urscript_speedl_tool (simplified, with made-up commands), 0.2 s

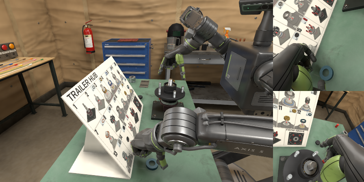R 148 230 648, -9 99 -11, -78 0 63, 71, tips 15 -12 123, 16 106 124, 6 43 74, -10 40 66, -21 39 60. L 38 386 337, 5 100 3, 60 0 -80, 29, tips 16 -16 107, 16 -78 108, 6 -43 74, -10 -40 66, -22 -39 60. Base. Camera 423, -1 43 90, 100 2 0

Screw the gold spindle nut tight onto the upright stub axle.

right: speedl(in_tool([-0.121, 0.063, 0.008, -0.04, -0.07, 0.35]), a=5)
right: rq_move(113)
right: set_thumb([0.001, 0.055, 0.004])
right: set_index([-0.005, -0.085, 0.005])
right: set_middle([0.000, 0.000, 0.000])
right: set_ring([0.000, 0.000, 0.000])
right: set_little([0.000, 0.000, 0.000])
left: speedl(in_tool([0.000, 0.000, 0.000, 0.00, 0.00, 0.00]), a=5)
left: rq_move(177)
left: set_thumb([0.000, 0.000, 0.000])
left: set_index([0.000, 0.000, 0.000])
left: set_middle([0.000, 0.000, 0.000])
left: set_ring([0.000, 0.000, 0.000])
left: set_little([0.000, 0.000, 0.000])
set_base([0.000, 0.000, 0.00])
